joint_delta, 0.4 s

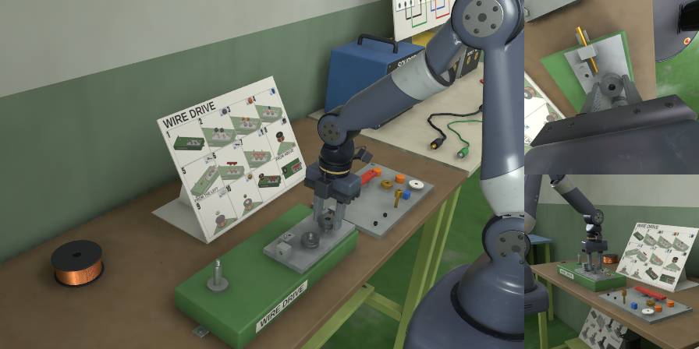R joints -4 28 106 0 47 93, 425 26 95, 0 0 -100, -100 -3 0, 39. Torso joints 530. Base. Camera -40 824 719, 55 -67 -49, -76 -65 4

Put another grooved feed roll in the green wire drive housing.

R500509503500488500490 B500500500
